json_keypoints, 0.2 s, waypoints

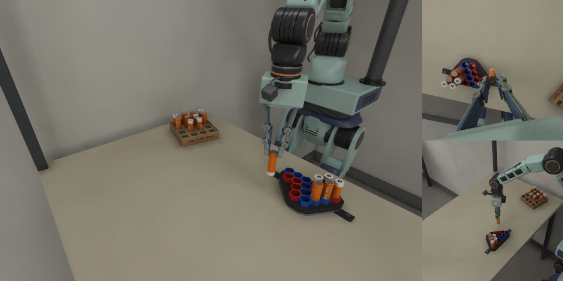R 522 158 138, 0 0 -100, 52 -85 0, 20. Base. Camera 978 472 462, -54 -68 -50, -78 62 0
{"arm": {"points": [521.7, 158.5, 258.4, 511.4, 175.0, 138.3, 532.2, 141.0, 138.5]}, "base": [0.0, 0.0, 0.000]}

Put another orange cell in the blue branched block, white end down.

{"arm": {"points": [517.4, 209.9, 255.2, 509.3, 222.9, 135.2, 525.5, 196.4, 135.2]}}
